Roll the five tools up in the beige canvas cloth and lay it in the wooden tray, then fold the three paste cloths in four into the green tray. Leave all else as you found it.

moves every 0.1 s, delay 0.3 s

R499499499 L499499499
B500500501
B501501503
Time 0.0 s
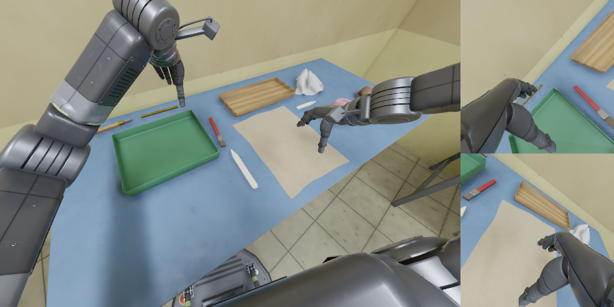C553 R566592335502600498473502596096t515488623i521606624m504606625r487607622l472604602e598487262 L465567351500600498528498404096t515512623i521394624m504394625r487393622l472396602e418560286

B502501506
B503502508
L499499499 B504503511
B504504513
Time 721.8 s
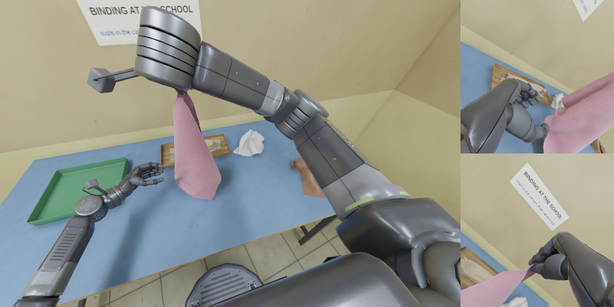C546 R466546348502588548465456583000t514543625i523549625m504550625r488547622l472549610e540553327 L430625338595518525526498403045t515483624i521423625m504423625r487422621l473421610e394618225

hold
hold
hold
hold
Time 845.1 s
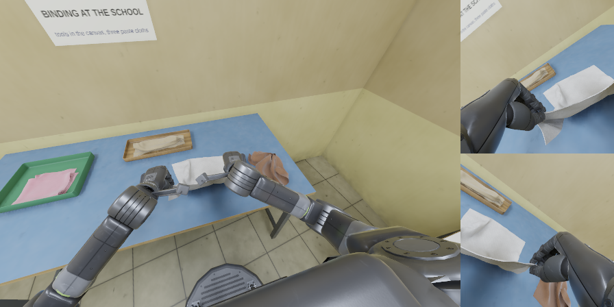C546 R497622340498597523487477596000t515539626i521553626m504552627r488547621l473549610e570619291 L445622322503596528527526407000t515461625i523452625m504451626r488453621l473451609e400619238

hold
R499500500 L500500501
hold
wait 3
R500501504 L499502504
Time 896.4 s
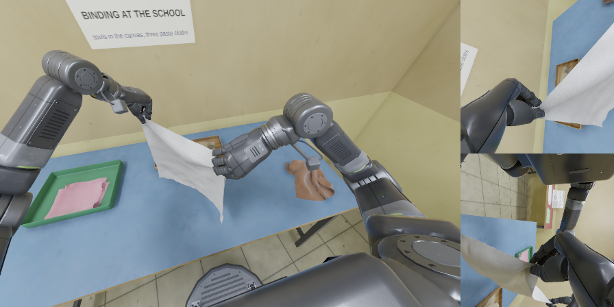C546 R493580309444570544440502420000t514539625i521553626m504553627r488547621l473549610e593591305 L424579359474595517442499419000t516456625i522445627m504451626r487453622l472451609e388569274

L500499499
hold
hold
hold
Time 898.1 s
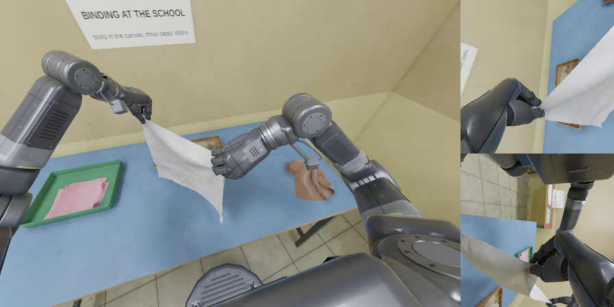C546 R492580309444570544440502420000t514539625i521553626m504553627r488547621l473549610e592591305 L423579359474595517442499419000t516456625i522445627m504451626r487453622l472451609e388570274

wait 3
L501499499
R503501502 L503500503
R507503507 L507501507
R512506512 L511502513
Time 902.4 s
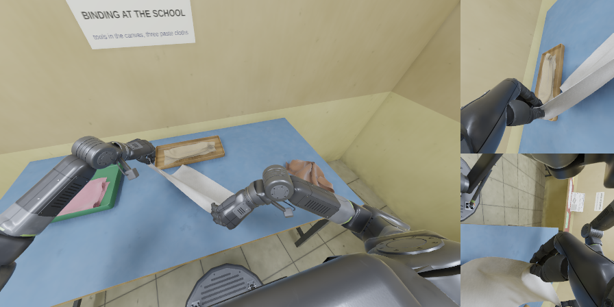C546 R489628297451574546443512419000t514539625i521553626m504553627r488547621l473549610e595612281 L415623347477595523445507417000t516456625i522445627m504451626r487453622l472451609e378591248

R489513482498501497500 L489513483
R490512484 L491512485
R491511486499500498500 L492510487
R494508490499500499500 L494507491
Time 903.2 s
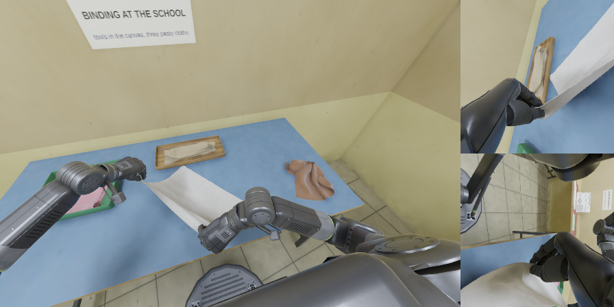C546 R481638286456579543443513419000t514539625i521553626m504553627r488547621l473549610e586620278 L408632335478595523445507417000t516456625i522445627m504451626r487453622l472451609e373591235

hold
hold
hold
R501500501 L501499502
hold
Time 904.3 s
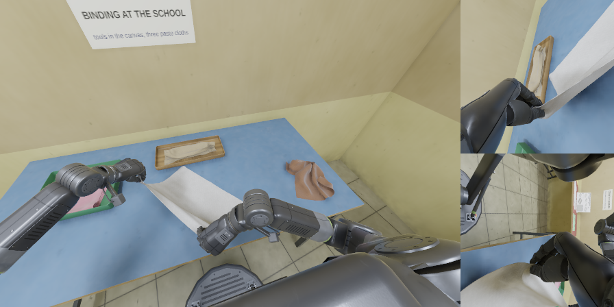C546 R481639285457579543443513419000t514539625i521553626m504553627r488547621l473549610e586620278 L408633335477595522445507417000t516456625i522445627m504451626r487453622l472451609e373592235

R510501511494500504500 L512504516493500505500
R510501512493500505500e515492497 L513503519493500505500
R509500513493500505500 L513504519493500504500
R509501514493500505500 L513504519494500504500
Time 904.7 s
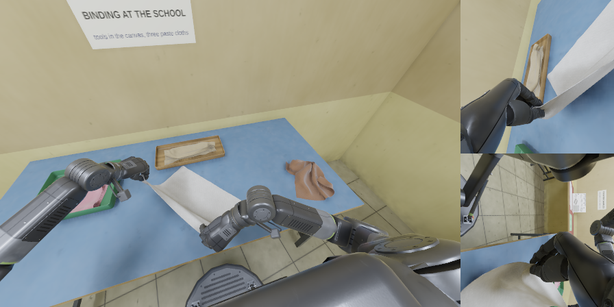C546 R483639287454580539443507418000t514539625i521553626m504553627r488547621l473549610e588619278 L410634338474595518445501417000t516456625i522445627m504451626r487453622l472451609e375593239

R511502515493500505500 L514503519495500504500
R511502516493500506500 L514502519495500504500
R512501516494501506500 L514503519495500504500
R512501516494501506500 L513503519495500504500
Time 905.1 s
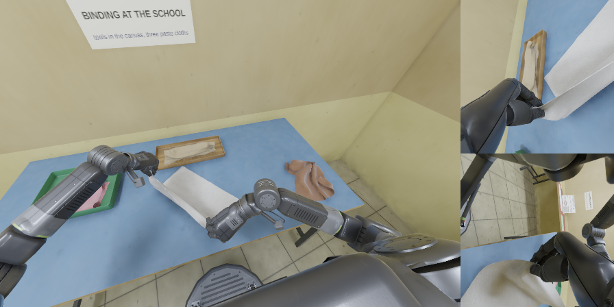C546 R486640293448580530443493418000t514539625i521553626m504553627r488547621l473549610e595615277 L415636346468594508445489417000t516456625i522445627m504451626r487453622l472451609e383594254

R512501517494501506500 L513504518496500504500
R511502517494500506500 L512505518496500503500
R512503516494500506500 L511509516496500503500
R512506515495500506500 L511511515496500503500
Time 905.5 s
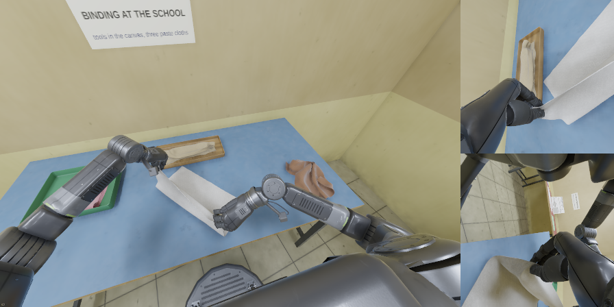C546 R490640299442578524443481420000t514539625i521553626m504553627r488547621l473549610e598612276 L420637353463593502446480418000t516456625i522445627m504451626r487453622l472451609e391593265

R512509515495501506500 L511512514496500503500
R511511515494501506500 L511511514496500503500
R511511515494501505500 L511511514496500503500
R510512514494500505500 L511511515496500503500
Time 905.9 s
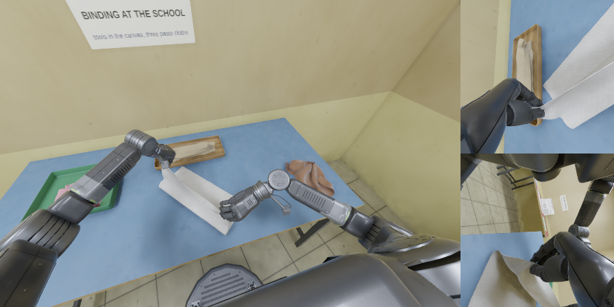C546 R495642305435574518445471422000t514539625i521553626m504553627r488547621l473549610e599612274 L424641359460591496447473420000t516456625i522445627m504451626r487453622l472451609e399592273

R509513513495500505500 L510513514496500503500
R509514513494500505500 L509515512496500503500
R509514512494501505500 L509516511497500503500
R508515510494500504500 L508518510497501503500
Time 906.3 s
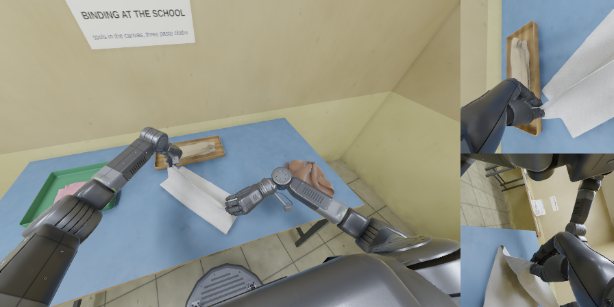C546 R499647311430570512447460425000t514539625i521553626m504552627r488547621l473549610e597614274 L428646365456589490448465422000t516456625i522445627m504451626r487453622l472451609e410590281

R507515509495500504500 L507518509497501503500
R506514508496500503500 L505517508497500502500
R505512507496500502500 L504514507498500502500
R503509505497500501500 L503510504498500502500
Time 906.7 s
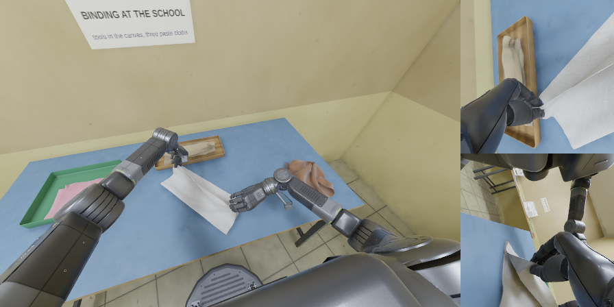C546 R502653316425566507450450429000t514539625i521553626m504552627r488547621l473549610e593617274 L432654369452587485449459424000t516456625i522445627m504451626r487453622l472451609e422588286

R502506503498500501500 L502505503
R501503501
hold
hold
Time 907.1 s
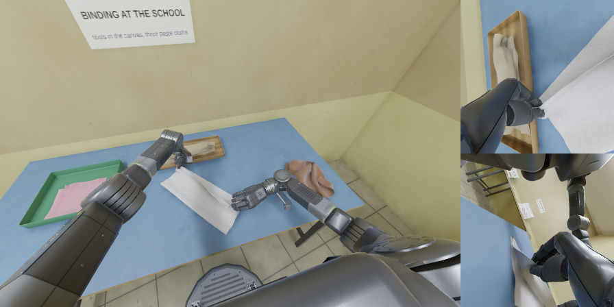C546 R504657318423564504452446431000t514539625i521553626m504552627r488547621l473549610e590618276 L433658371450585482450456425000t516456625i522445627m504451626r487453622l472451609e434584290

hold
hold
hold
hold
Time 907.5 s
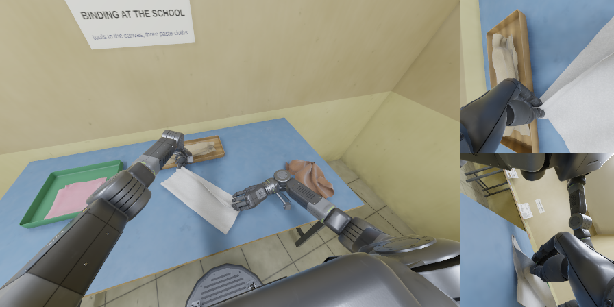C546 R504658319423564504452446431000t514539625i521553626m504552627r488547621l473549610e589618276 L433658372450585483450456425000t516456625i522445627m504451626r487453622l472451609e435584291

R499498498 L499499497
hold
L498499497
R499499499
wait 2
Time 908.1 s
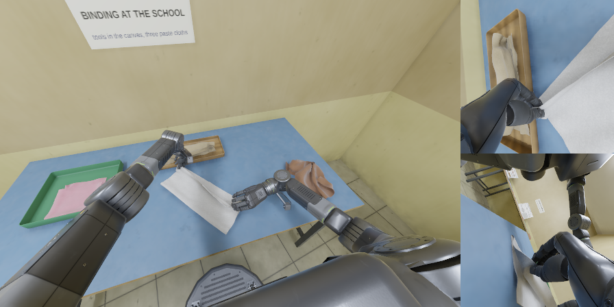C546 R504657318423564504452446431000t514539625i521553626m504552627r488547621l473549610e590618276 L433658371450585483450456425000t516456625i522445627m504451626r487453622l472451609e434585290

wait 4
R498499500501501502500 L500499498e502494504
R498499501502503503500 L501499499499500500500e507493503
R497498501503503504500 L501498499499500501500e508493504
R497498501503503504500 L502500498e508496504
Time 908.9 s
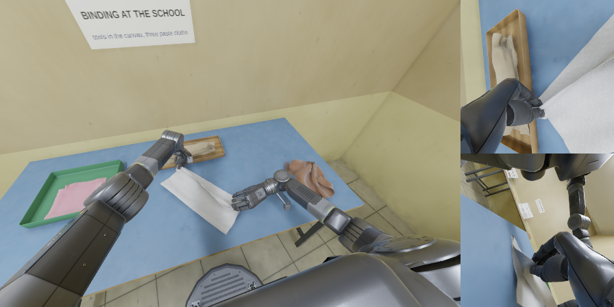C546 R504657318423564504452446431000t514539625i521553626m504552627r488547621l473549610e589618276 L433658371450585483450456425000t516456625i522445627m504451626r487453622l472451609e433584290

R497498501503503504500 L501499499499500501500e513494502
R497500500502504504500 Le517494503
R498499500
R499498500501501501500
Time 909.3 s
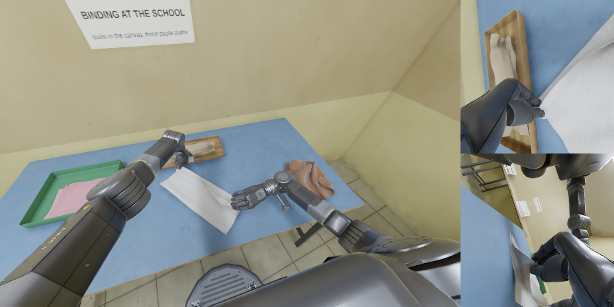C546 R503657319420560509452446431000t514539625i521553626m504552627r488547621l473549610e589619274 L433659371449584482451454426000t516456625i522445627m504451626r487453622l472451609e435582292

hold
hold
hold
hold
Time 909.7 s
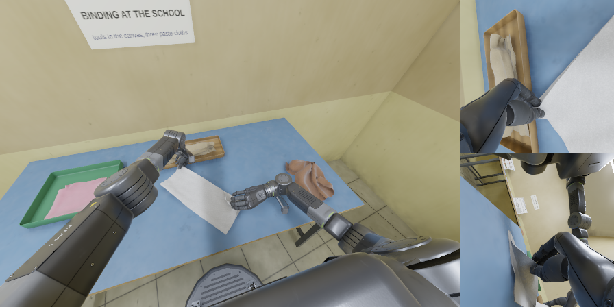C546 R502657320419557513451445432000t514539625i521553626m504552627r488547621l473549610e589620272 L434659372449584481451454426000t516456625i522445627m504451626r487453622l472451609e440581292

R501498500t502518493i499491497 Lt501482494
R503498502501499498500t502511495i500497498m500497497r499506501l499505500 L499498499501500499500t500491496i499506497m500500498r500494500l499495501
R505497504t501496498i500509500m500509499r500511501l498515501 L499497499502500499500t499508499i499494499m500488500r500487500l499487501
R505497505501499498500t501487499i500515501m500514499r499523502l499523501 L499497500503500498500t499516499i499489499m500485500r499480500l500480500
R505498505500499498500t500484500i500517500m500513499r500516500l500517500 L499496500t499522499i499484499m500480500r500486500
R505498503501499497500i500511500m500511500l501507499 L500497499502500498500i499489499m500488499r501491499l501492499
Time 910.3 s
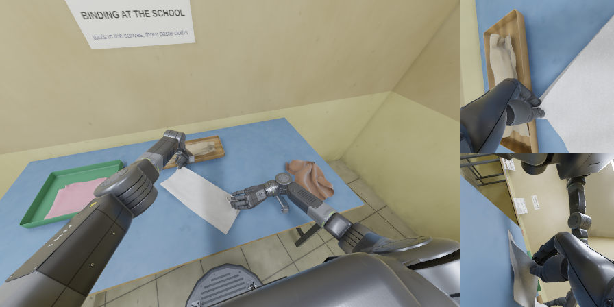C546 R503657321419558512451446431000t514539625i521553625m504553626r487550622l473551610e589620273 L434659372450584481451454426000t516455625i522444627m504450626r487451622l472449610e436582292

R503499501t500494500i500504499r501504499l501503499 Lt500508500i500496499m500494499r501494500l501495499
Rt500499500m500503500 L500499498
R499499499 Li500501500
hold
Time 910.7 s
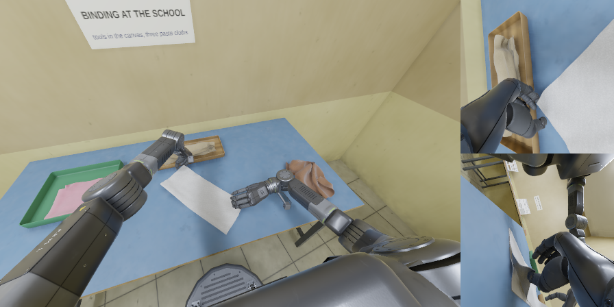C546 R505656323421560512451449430029t515525624i521570626m504568625r487568622l472570610e590619275 L434658372452586484450458425029t515475624i521430625m504431625r488434621l472431609e431584290

hold
R503496503500500499500 L499495499502500499500e488498499
R507494508501499498500 L499491499504500498500
R510490514502498496500 L497487499505500497500
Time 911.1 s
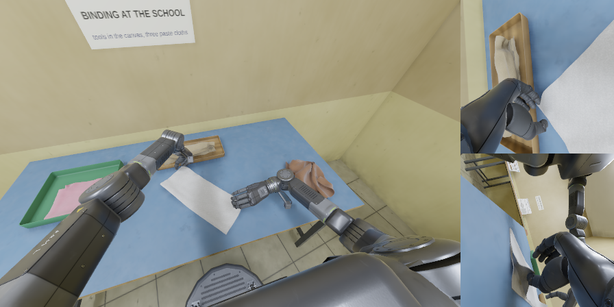C546 R505656323421560512450449430030t515524624i521569625m504569625r488570622l472572610e590619275 L434658372452586484450458425030t515476624i521431625m504431625r488430622l472429609e431584290

R511488517502498495500 L498485499506500495500
R511486517502500493500 L498483499507500494500
R508486514501501492500 L498483497507500494500
R502484509501502491500 L498484493506499494500
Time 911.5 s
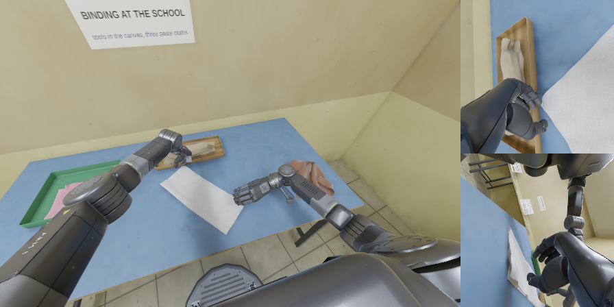C546 R508654327423563512450451428030t515524624i521569625m504569625r488570622l472572610e590617277 L434655372454588489448463423030t515476624i521431625m504430625r488430622l472429609e424584289

R498483506501503490500 L498485490505499493500
R496482505501504490500e511487507 L498485488504499493500
R497482505501505490500 L498484487504500492500
R497482505501504490500 L498485486504500492500
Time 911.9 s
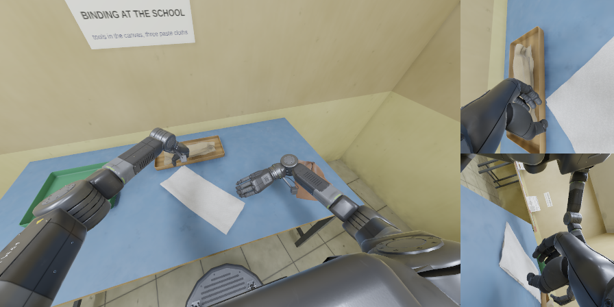C546 R511648333432572514443460429030t515524624i521569625m504569625r488570622l472572610e594612282 L434648371463593497446476419030t515476624i521431625m504430625r488430622l472429609e409585283

R496482505501504490500 L498485485504499492500
R495482506500504490500 L498485485504499492500
R495482505500504490500 L498484485504499492500
R496484504501504491500 L498486487503500493500
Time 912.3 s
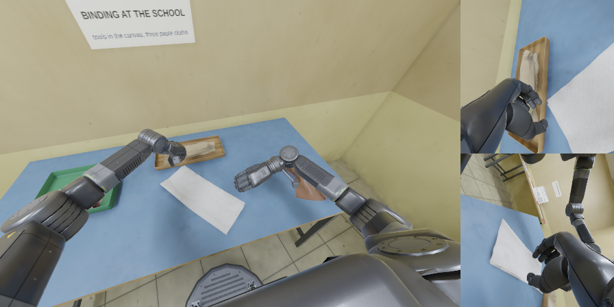C546 R510643335442579518435468432030t515524624i521569625m504569625r488570622l472572610e597608285 L434644367471596502445485418030t515476624i521431625m504430625r488430622l473429609e402586278

R497486503501503492500 L499488489503500494500
R498490502500502494500 L499491493502500496500
R498493502500501496500 L500494494501500497500
hold
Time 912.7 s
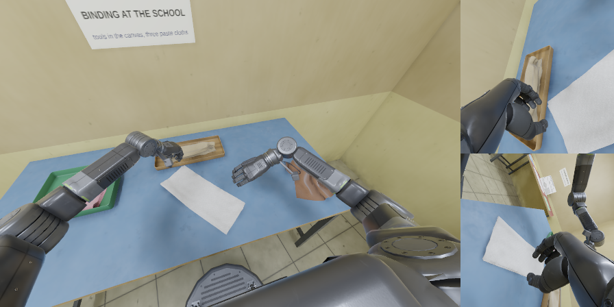C546 R509637338455587522427478436030t515524624i521569625m504569625r488570622l472572610e598603290 L434638362482598507444496417030t515476624i521431625m504430625r488430622l472429609e393587271

hold
hold
R496499500499503499500t500497500i500503500m500503500r500503500l500503500 L500499496500497498500t500503500i500497500m500497500r500497500l500496500
R492500502497506498500t500491500i500508500m500508500r500508500l500508500 L500499492500493496500t500509500i500491500m500491500r500491500l500492500
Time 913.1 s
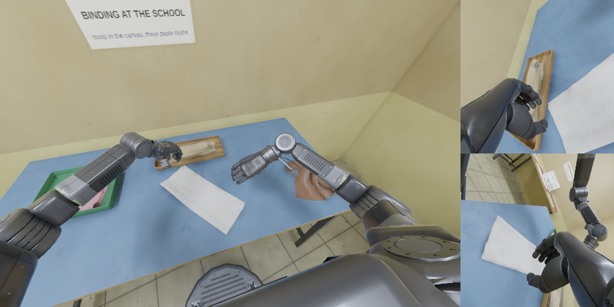C546 R509636339459588522425481436030t515524624i521569625m504569625r488570622l472572610e597602292 L434637361484598508444498417030t515476624i521431625m504430625r488430622l472429609e391587269

R488501504495508496500t500486500i500513500m500513500r500512500l501510500 L500500486500489494500t500514500i500486500m500486500r500488500l501489500
R486502504493510495500t500483500i500517500m500517500r500517500l501514500 L500500483500486493500t500517500i500483500m500483500r500486500l500484499e490505486
R485501505493511495500t500487500 L501502481499485492500r500488500
R485502504492512495500l500506499 L502501482499485492500
R486501505493512495500l500503499 L502502481499485492500
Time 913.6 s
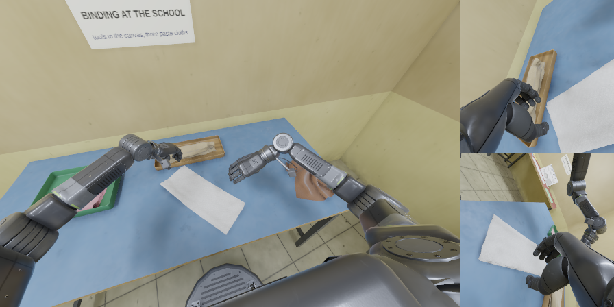C546 R506636340463590521421481442044t515517624i521577625m504577625r488577622l472579610e596603293 L434637358488599507451500413046t515483624i521423625m504422625r488422622l473421609e389589267

R486501505493512495500l499503499 L500501482500485493500l500499500
R485501505493512495500l500501500 L500501481500485493500
R485501506493512494500 L500501482499485492500
R485502506493511494500l500501500 L500501482499485492500
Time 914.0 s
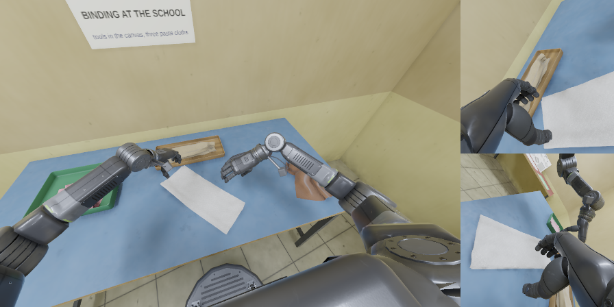C546 R501637342472595516412481457069t515504624i521589625m504589625r488590622l473589609e591603296 L436638351498600505470504405069t515495624i521411625m504411625r488411622l472409608e386592260

R485502506493511495500l500501500 L500501482499485492500
R485502505493511495500 L500501481499485492500
R485501506493512495500 L502501481499485492500
R485501507493512495500 L504502482500485493500
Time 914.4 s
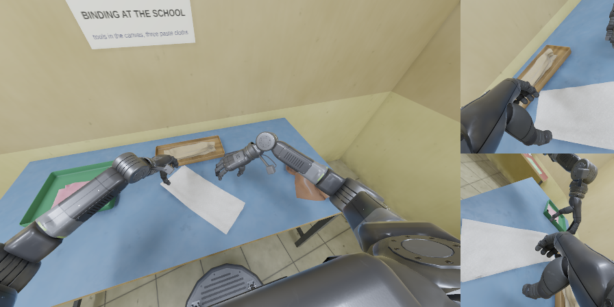C546 R495639345483598509404486476070t515504624i521589625m504589625r488590622l473591609e584604301 L437638343509600505494505400070t515496624i521411625m504410625r488410622l472408608e384597252

R485503506493512496500 L507505483500484494500
R486506504493512497500 L512510485500484496500
R486510503493512498500 L519513487500484498500
R486514502493513499500 L522515488500484499500e521520502
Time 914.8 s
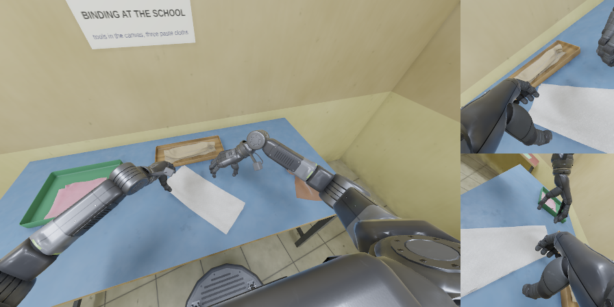C546 R489640348490600501401491493070t515504624i521589625m504589625r488590622l473592608e578604304 L438639337518598507515504401070t515496624i521411625m504410625r488410622l472408608e384601246

R485515501493513500500 L523516488500483499500e523521502
R485516500493513500500 L523517488501483499500e526522502
R486516500493513500500 L523516489501483499500
R486516500493513501500 L523516489500483499500
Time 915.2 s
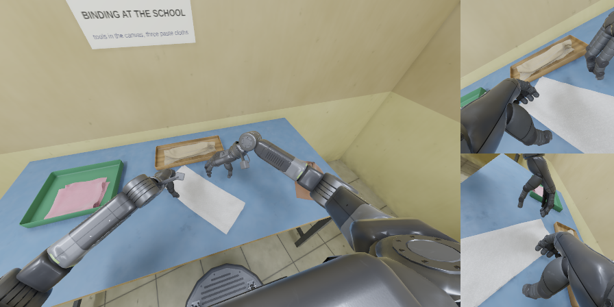C546 R484645349493599492401493511070t515504624i521589625m504589625r488590622l473592608e572606304 L445645332519597511537503407070t515496624i521411625m504410625r488410622l472408608e392610246

R486516499494512501500 L522517489500483499500
R487518499495511500500 L520518490501485500500
R489521498496509500500 L518521491501487500500
R493522498497506500500 L511524494500492500500
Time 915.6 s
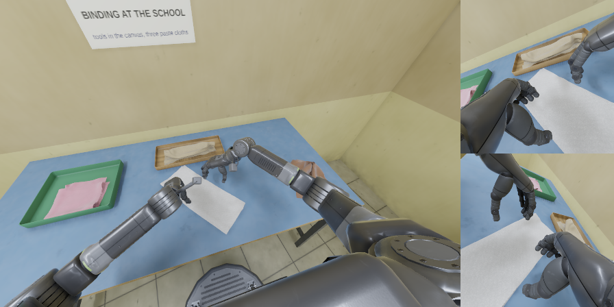C546 R478651350490598484404495529070t515504624i521589625m504589625r488590622l473592608e568609303 L454651328518597516558503419070t515496624i521411625m504410625r488410622l472408608e404618246

R497522498 L506526496500496500500e510506496
R498518498 L501521498
R499514498 L501515499
R499507499 L500507500
